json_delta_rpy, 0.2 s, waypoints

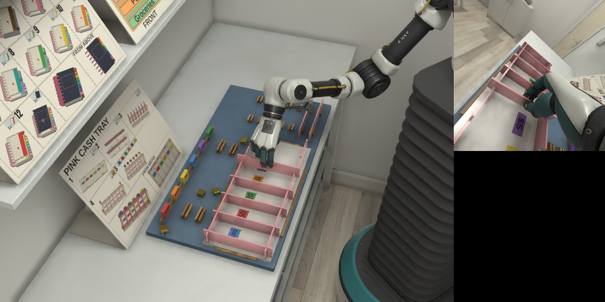R 552 -248 83, 9 6 -99, 78 62 11, 0, tips 14 39 124, 24 53 125, 6 53 125, -10 43 56, -22 42 51. Base. Camera 1239 682 1261, -36 -62 -70, -85 52 -2

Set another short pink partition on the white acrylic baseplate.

{"arm": {"position": {"x": 0.2, "y": 0.5, "z": -4.7}, "rotation": {"roll": 0.0, "pitch": -0.1, "yaw": 0.0}, "thumb": {"thumb_x": 1.0, "thumb_y": 14.0, "thumb_z": -5.0}, "index": {"index_x": -1.6, "index_y": -6.2, "index_z": -2.2}, "middle": {"middle_x": -0.9, "middle_y": -6.1, "middle_z": -3.4}, "ring": {"ring_x": -0.2, "ring_y": -0.6, "ring_z": -0.5}, "little": {"little_x": 0.5, "little_y": -0.4, "little_z": 0.1}}, "base": {"forward": -0.1, "left": -0.1, "turn_left": 0.0}}
